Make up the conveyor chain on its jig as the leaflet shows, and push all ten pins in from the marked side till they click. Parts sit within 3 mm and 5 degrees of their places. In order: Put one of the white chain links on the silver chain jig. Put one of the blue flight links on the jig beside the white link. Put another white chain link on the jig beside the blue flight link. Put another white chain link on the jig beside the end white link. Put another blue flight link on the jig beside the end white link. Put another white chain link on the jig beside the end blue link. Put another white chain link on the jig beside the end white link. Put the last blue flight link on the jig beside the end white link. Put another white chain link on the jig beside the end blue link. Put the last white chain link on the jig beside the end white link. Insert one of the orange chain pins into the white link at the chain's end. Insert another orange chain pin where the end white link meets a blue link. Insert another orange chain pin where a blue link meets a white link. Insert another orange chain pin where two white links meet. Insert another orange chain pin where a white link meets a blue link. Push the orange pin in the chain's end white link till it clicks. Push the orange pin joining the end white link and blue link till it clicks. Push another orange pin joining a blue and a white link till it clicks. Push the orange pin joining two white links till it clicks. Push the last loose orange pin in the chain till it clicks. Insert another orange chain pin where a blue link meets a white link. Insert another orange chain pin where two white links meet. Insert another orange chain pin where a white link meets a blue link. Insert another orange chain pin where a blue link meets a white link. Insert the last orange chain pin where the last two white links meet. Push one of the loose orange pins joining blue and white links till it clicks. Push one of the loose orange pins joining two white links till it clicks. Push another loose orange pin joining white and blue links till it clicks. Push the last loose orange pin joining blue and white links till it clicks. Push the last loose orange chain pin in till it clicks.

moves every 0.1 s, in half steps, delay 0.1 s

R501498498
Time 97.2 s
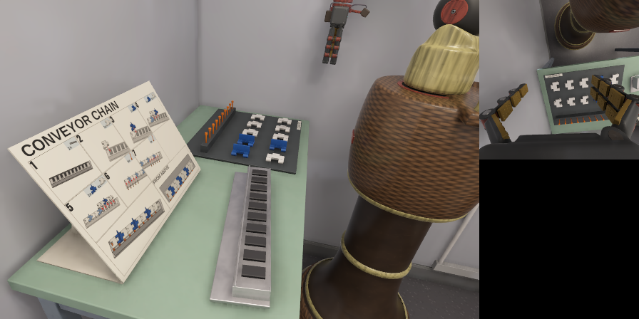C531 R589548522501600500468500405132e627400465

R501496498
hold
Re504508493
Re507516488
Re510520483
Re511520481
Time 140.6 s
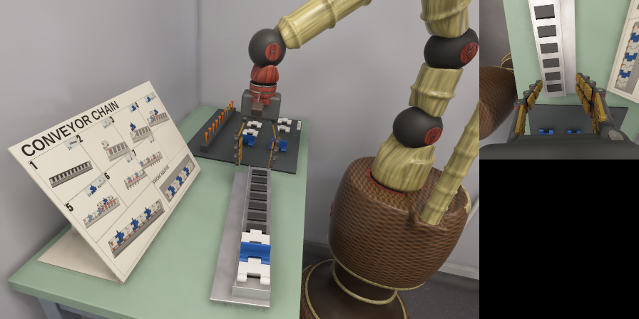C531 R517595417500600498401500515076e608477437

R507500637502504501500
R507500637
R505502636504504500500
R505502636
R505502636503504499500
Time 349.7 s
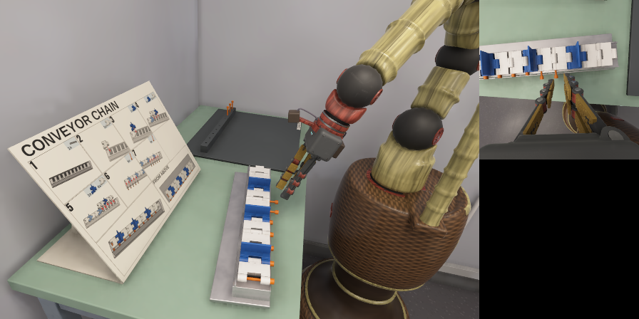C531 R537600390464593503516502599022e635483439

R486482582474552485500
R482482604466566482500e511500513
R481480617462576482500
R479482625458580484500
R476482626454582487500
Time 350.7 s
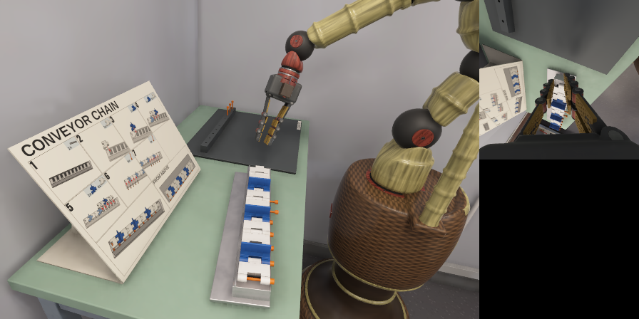C531 R525593447468589468594533497022e637482445

R473496631457576509500
R474498629460574513500
R474498629460572516500
R471504630462568517500
R470506631465566519500
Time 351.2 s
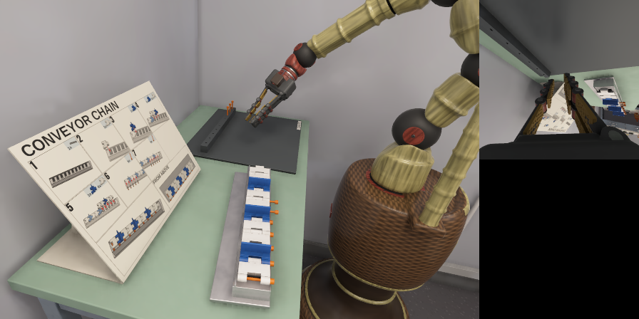C531 R518592480437570466566525429022e632485450

R470508631469564521500
R474510629473562521500
R477510624478558522500
R477508617480552521500
R482508601484544519500
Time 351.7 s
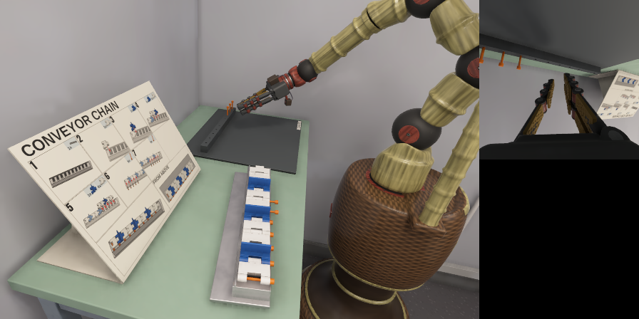C531 R511594514414550490517509402022e625493460

R485510584489538514500
R486508566495530513500
R486508550496524511500
R484514535496516507500
R481520519498510503500
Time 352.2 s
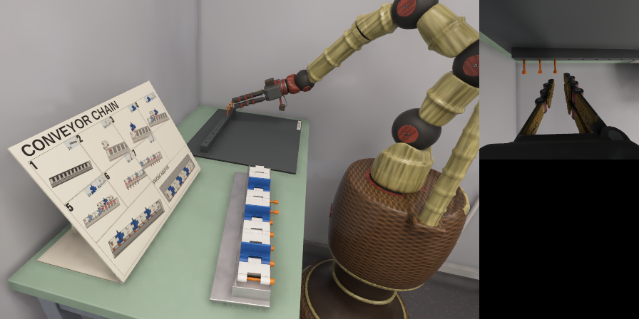C531 R506597535409539512487500401022e621502468

R483518506
R489512498502502501500
R495502497
hold
R500498496
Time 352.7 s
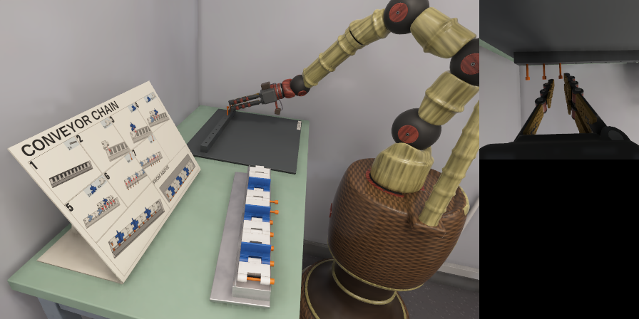C531 R504601537409538514485500401022e618504469

hold
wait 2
R502498497
R500498496
hold
hold
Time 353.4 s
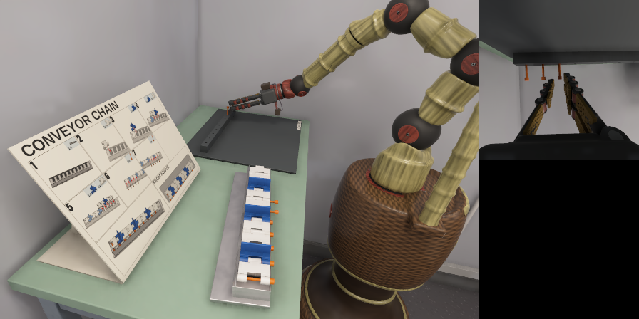C531 R503601536409538514485500401022e618504469

hold
R498498499
R494500499
R487502499
R481504500500500500478
R483502501
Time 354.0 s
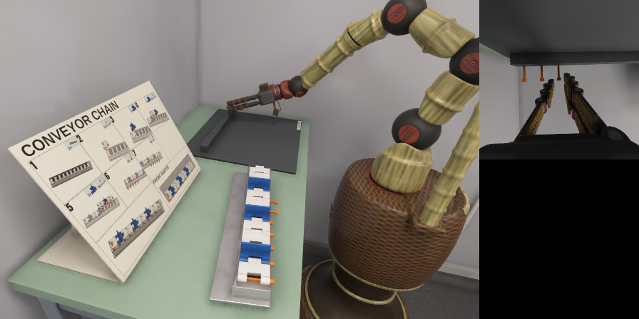C531 R501602536409538514485500401022e617505470

R490500501
R497498501
hold
hold
R501496498
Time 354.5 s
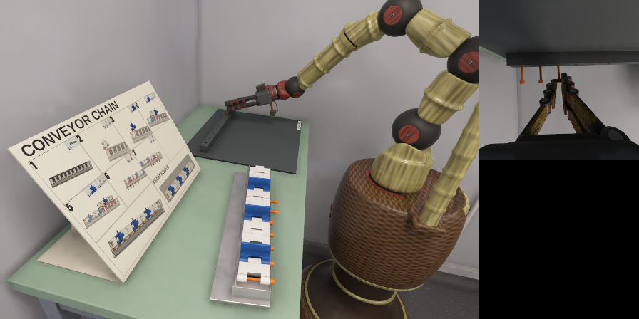C531 R499603536409538514485500401009e615506471

hold
hold
hold
R503488499
R503478499
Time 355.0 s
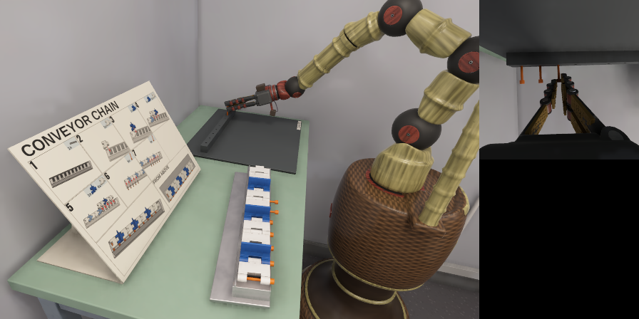C531 R499603536409538514485500401008e615506471

R503464499
R502454497
R502454492501498498500
R506462483502494497500
R514478464504488493500
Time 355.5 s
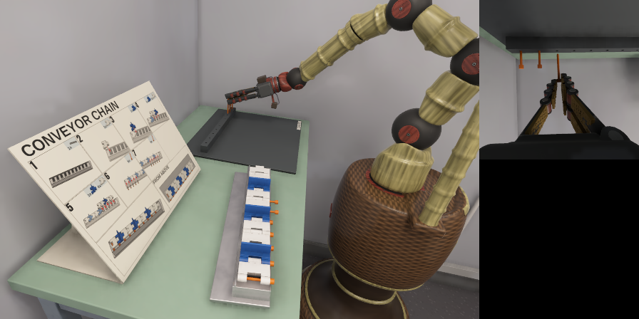C531 R499594536409539513486501401008e618502468

R523490446508480491500
R530496422511470486500
R535498402514462480500
R541498385521454477500
R546500376524448475500
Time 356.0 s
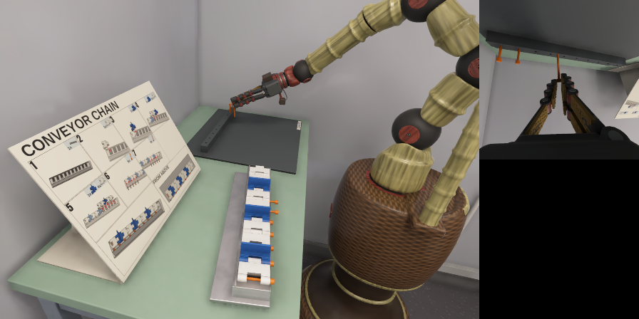C531 R506592518413549497509511401008e624496461

R548500373527444474500
R548500373529442475500
R550502374532440475500
R549502375535438477500e524470468
R549502375537434478500
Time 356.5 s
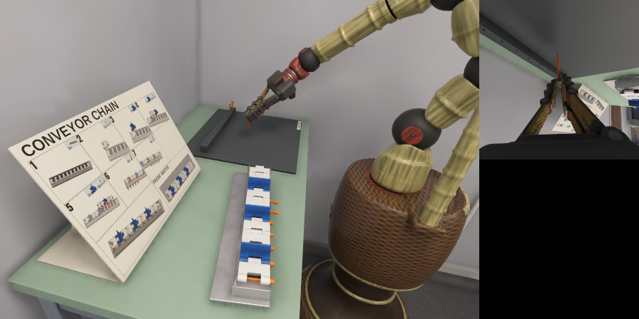C531 R518593485433570476557528423008e633488450

R549500375540430480500
R551506376541428482500
R552506378543426486500
R552506378547422488500
R551506376546418493500
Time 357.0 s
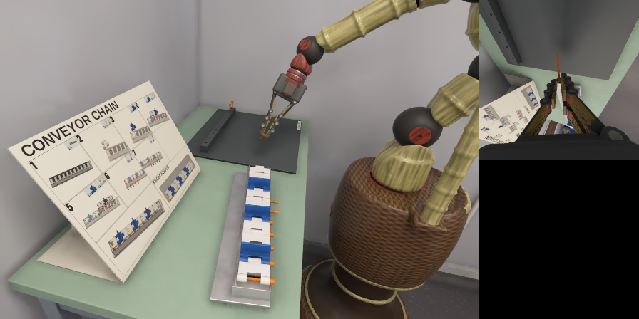C531 R530595454461589474592535484008e642482443

R547506379547418496500
R547508383545416499500
R546508385543416502500
R545508390541418506500
R543508393539420509500
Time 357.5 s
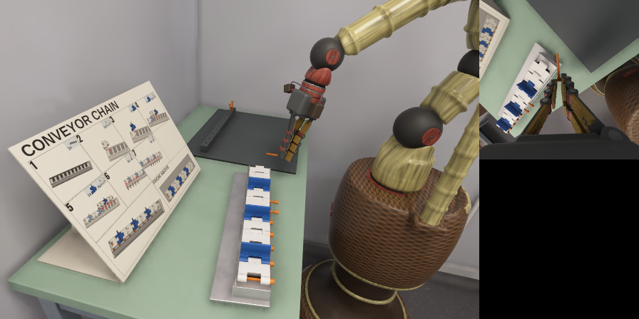C531 R542597421475597495571522567008e649481446

R541508401535424512500
R536508412528432512500
R531508425523442512500
R522514441518454509500
R512522453513464505500
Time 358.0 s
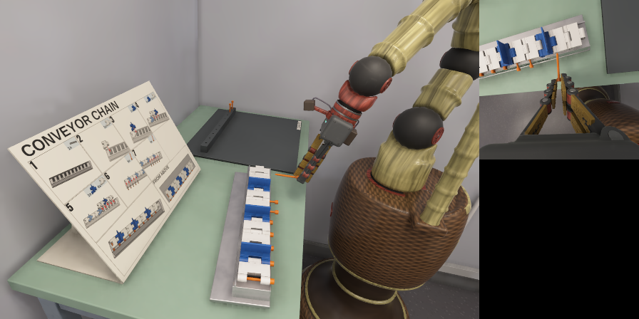C531 R550599401465594504525505597008e648481449

R500530469507476504500
R493532484504486505500
R491526495
R496516500
R497506501
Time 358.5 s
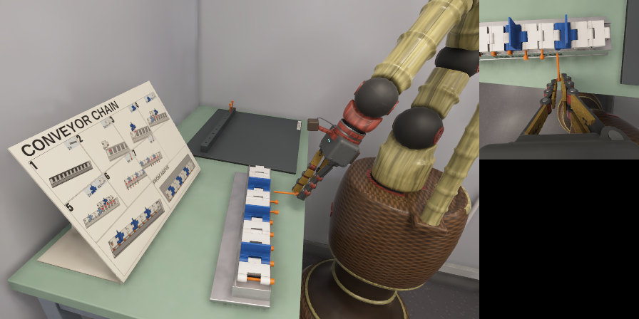C531 R548607395462592504510500600008e642483445

R501500503500500500500
hold
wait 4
R502498504
hold
hold
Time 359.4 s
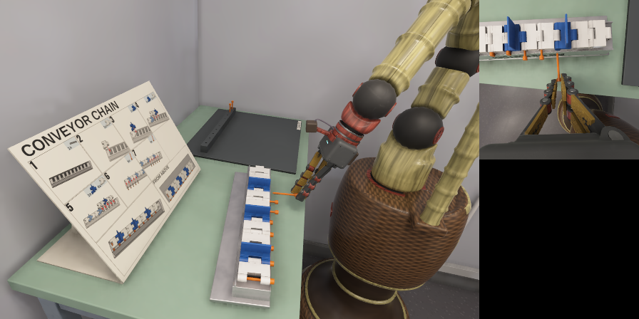C531 R548608395462592504510500600008e641483444

hold
R500496500500502500500
R497494501500504500500
R497496501
R499496502
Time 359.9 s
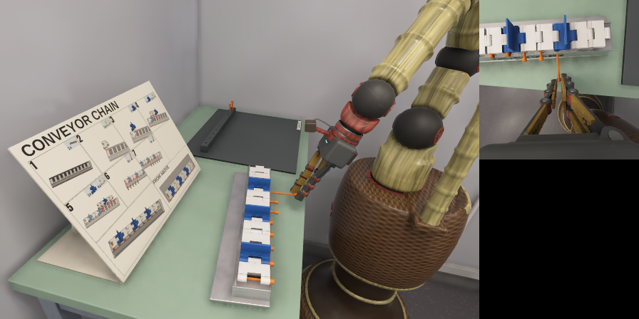C531 R547608395462592505512500599008e641483444

R501498503499500502500
hold
hold
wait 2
R500496500
R497494501
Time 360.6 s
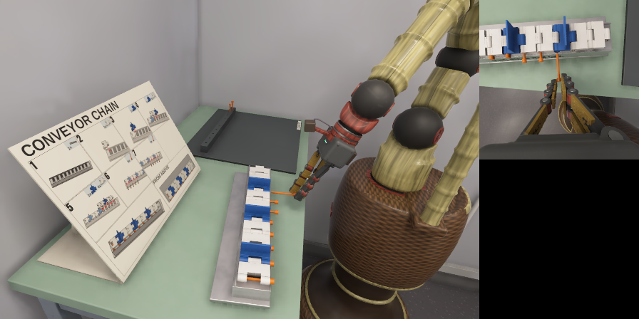C531 R547608395462592504512500599008e641483444

R495494501
R492496502
R492498502
R492498502
R492496502
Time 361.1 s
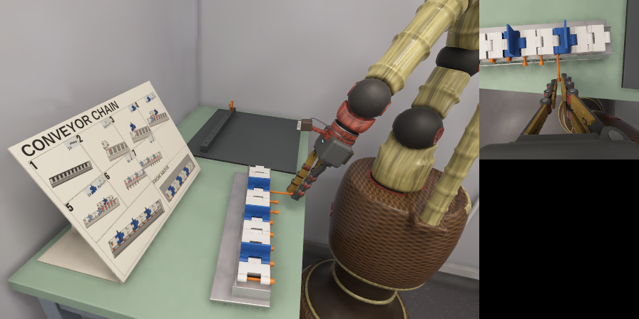C531 R545608395462592504512500599008e639483443

R492496502
R489496503
R489496503
R489496503
R492496502
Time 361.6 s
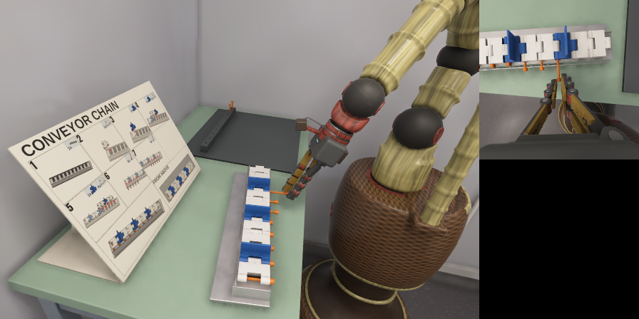C531 R542608396462592504512500599008e637483442

R492496502
R490496501
R490498501
R492498502
R491496504
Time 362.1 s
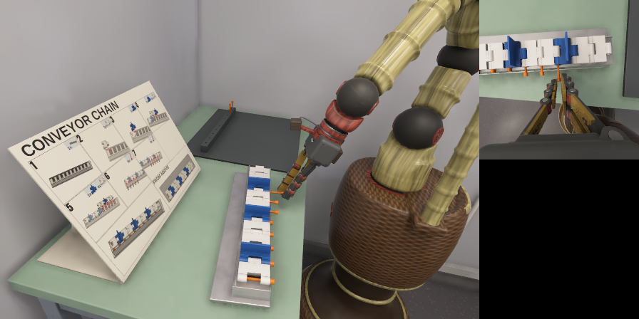C531 R539608396462592504512500599008e635483440

R491496504
R492496502
R493496503
R493496503
R495498501500500500514
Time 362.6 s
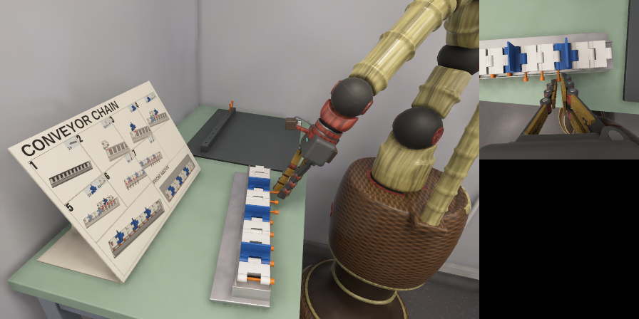C531 R536608396462592504512500599008e634483439

R497498501
hold
hold
hold
hold
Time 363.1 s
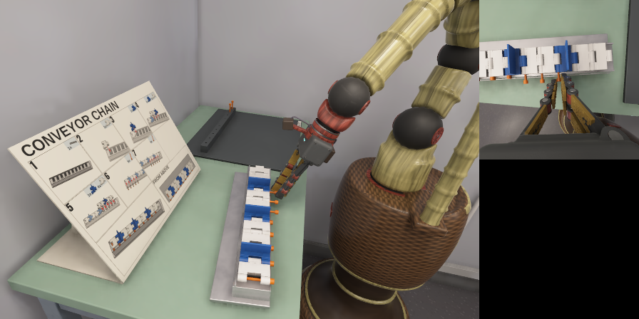C531 R535608396462592504512500599008e633483439

R502496501
hold
hold
hold
hold
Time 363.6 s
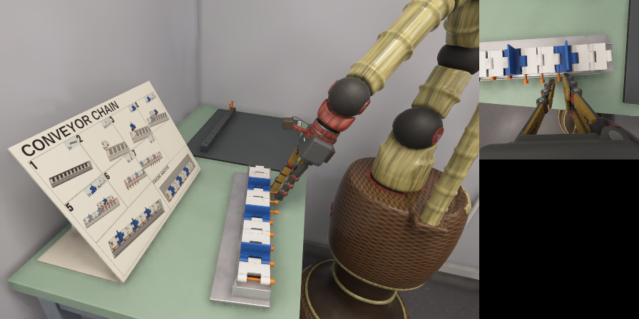C531 R535608396462592504512500599022e633483439

hold
R506490501
R509480501
R513466501
R517458506498504499500
R514458520493514496500e525496517
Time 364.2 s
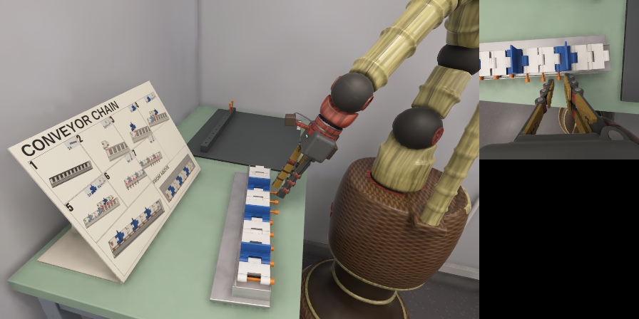C531 R536605396462592504512500599023e635482440

R505466538488524493500e520498514
R494480561481540489500
R487484581473554486500
R482488604467568485500
R480486619461578484500
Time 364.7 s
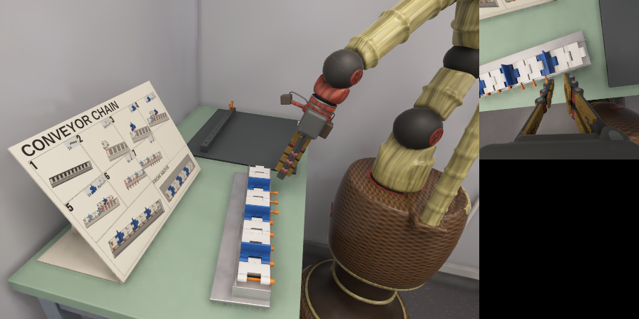C531 R536598408470595501539512591023e640480444

R478486627457584486500
R477488628455586489500
R477492628455586494500
R477492628454584498500
R477492628454582503500
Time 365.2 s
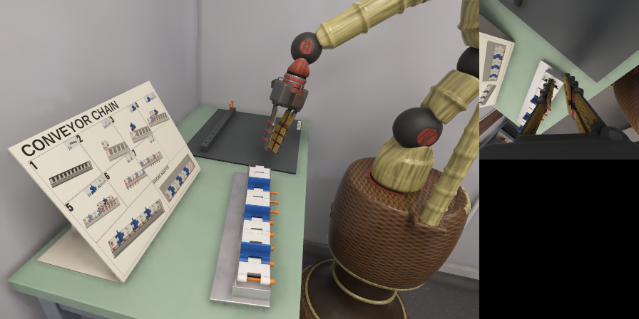C531 R530595440474595481589531533022e639480444

R476492630455582506500
R476494630455580508500
R476498630456576511500
R473498631459572515500
R473500631461570519500
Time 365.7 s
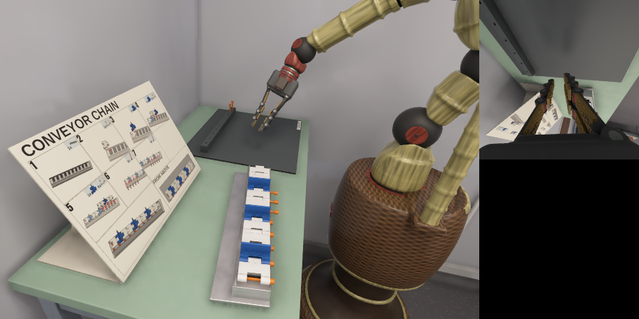C531 R523594473451581468583532454022e633482449

R472502628464568521500
R475504627468566523500
R475504627469564524500
R477504628474560524500
R477504624477556523500
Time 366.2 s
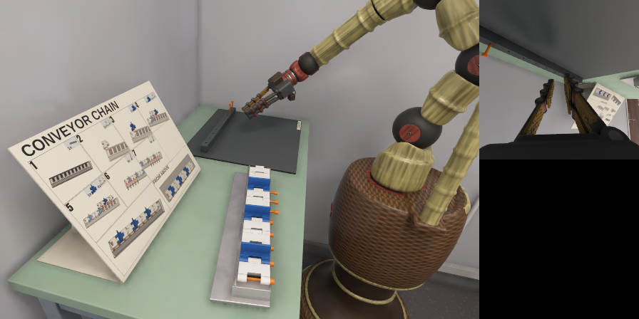C531 R516595507422560482535519408023e626488459

R478504615481550524500
R478504599486544520500
R483504583490538517500
R485504563492530514500
R486506550496524511500
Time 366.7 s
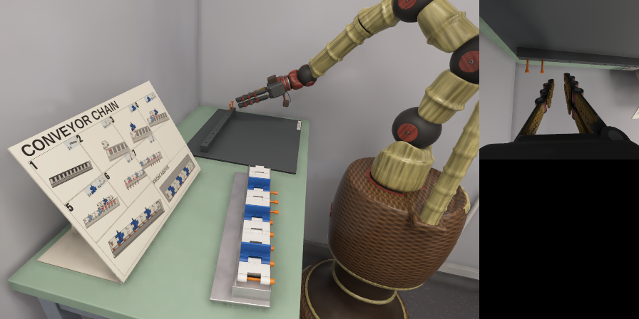C531 R510596536410544508493504400023e621497468

R483510536498516508500
R480518521498510503500
R483516509
R489510498
R496502495502500501500
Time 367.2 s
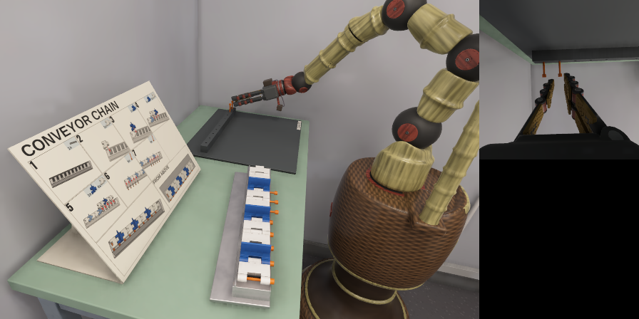C531 R506600546410539519479500402022e617503473

hold
hold
hold
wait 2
R500498496
hold
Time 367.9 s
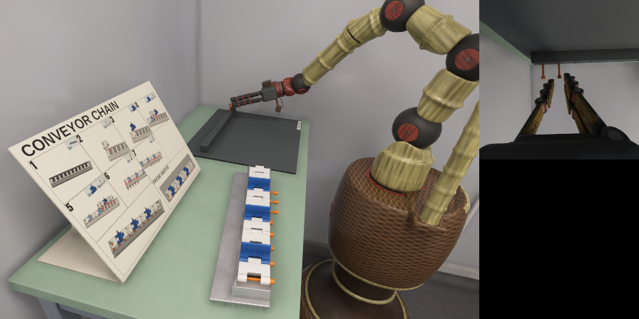C531 R506600545410538519480500402022e617503473

hold
hold
R498498499
R494500499
R486504501
R483508501500500500478
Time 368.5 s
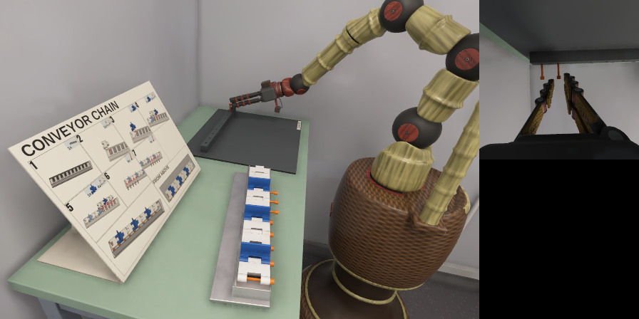C531 R504601545410538519480500402023e617504473

R485506502
R490502501
hold
hold
hold
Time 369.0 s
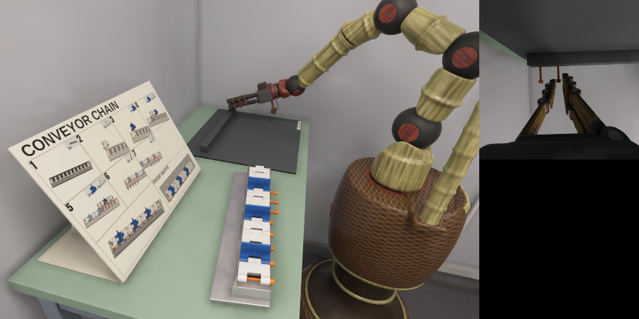C531 R501603546410538519480500402012e614505475

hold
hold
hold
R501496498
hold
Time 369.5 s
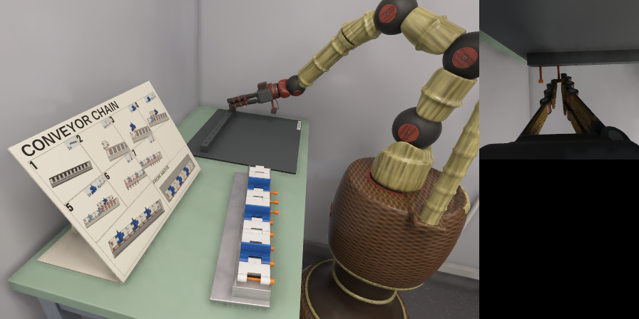C531 R501603546410538519480500402008e614505475

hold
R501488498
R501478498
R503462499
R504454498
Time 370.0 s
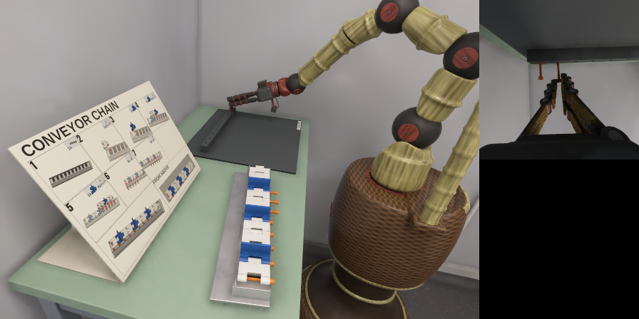C531 R501600546410538519479500402009e615505474

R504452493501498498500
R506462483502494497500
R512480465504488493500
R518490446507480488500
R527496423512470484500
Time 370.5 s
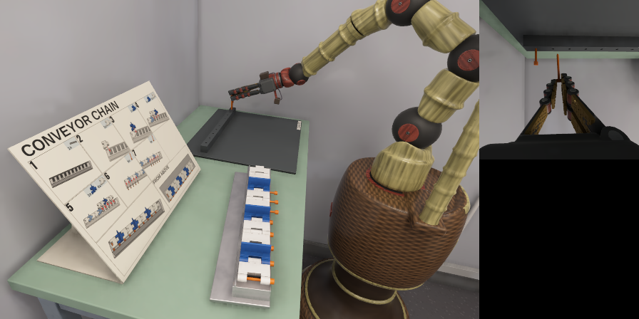C531 R503592541410541515485503401009e618499470

R536496405517462480500
R542498387519456476500
R543498377523450474500
R546500373526444472500
R547500374530442474500
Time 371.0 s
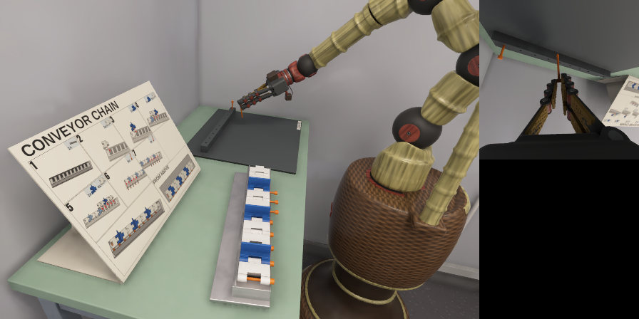C531 R512592515418557493522520405008e626491460

R547502374532440475500
R548502373534438474500
R547502374538434476500
R549502375539432477500
R549504375542428481500
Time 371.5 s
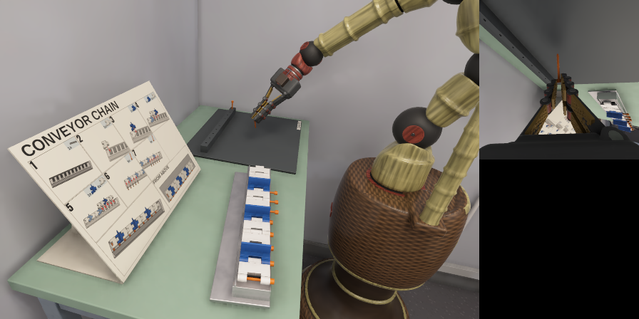C531 R524593483442578477571535439008e635484448

R547502374544426482500
R547506374546422486500
R548506377546418490500
R549508380545416492500
R547506383544416496500
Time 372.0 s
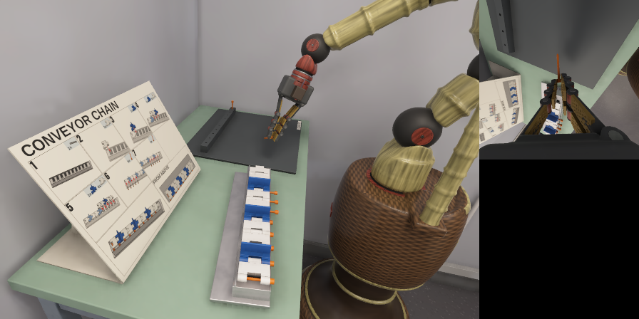C531 R536595451467593484593535513008e647481442

R545508387544416501500
R545510387542414504500
R541508392538418506500
R540508398535422507500
R536508409530430509500
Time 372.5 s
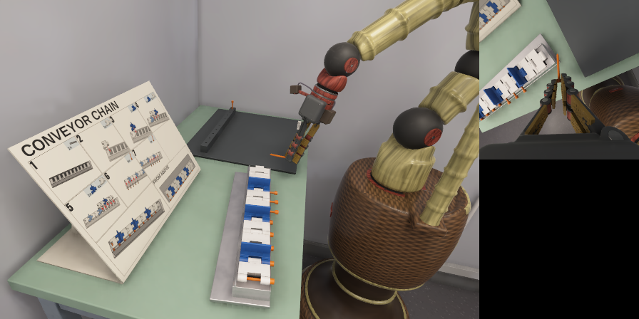C531 R546598423470596500556517581008e654481447

R530510422525438508500
R520516440519450507500
R511522455513462505500
R501530471507474504500
R493532484503486502500
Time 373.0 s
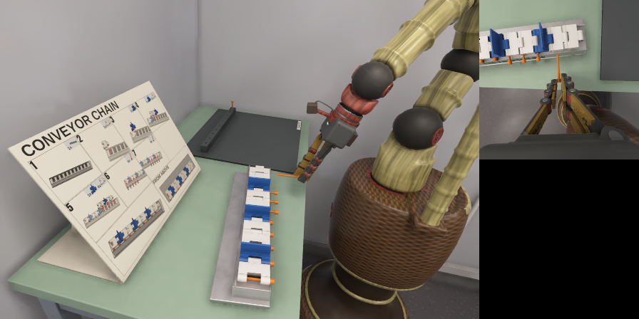C531 R551603406463593505514501599008e651482450

R491526495501494503500
R496516500
R499506502
hold
hold
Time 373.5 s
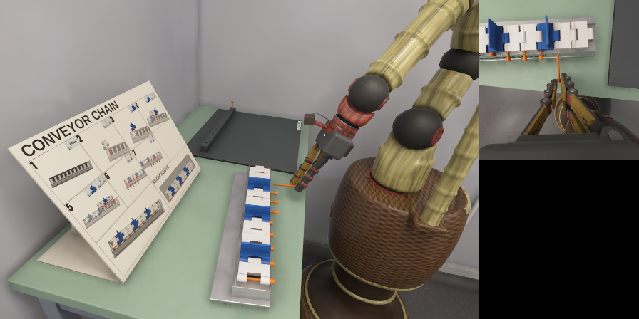C531 R549608405462592504510500600008e646482448

hold
hold
R503496502
R504496505
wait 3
R497498501
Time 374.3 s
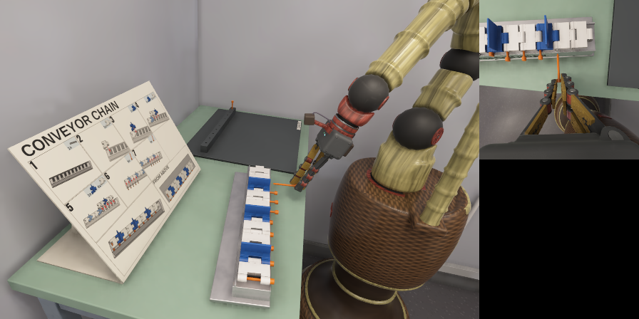C531 R549608405462592504510500600008e647482448

R494498499501500498500
R494496499
R497496501500502500500
hold
R502496501
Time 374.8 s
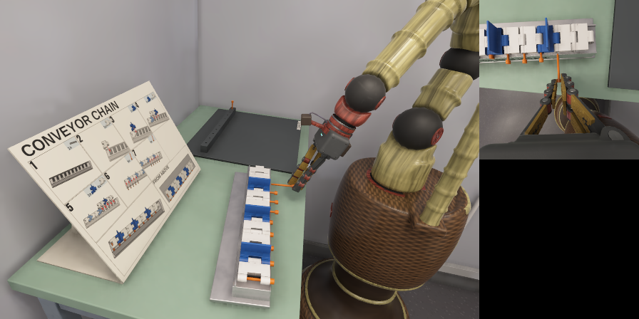C531 R547608405463593504511500599008e645482446

hold
hold
hold
R501496503
R499496502
R495496501
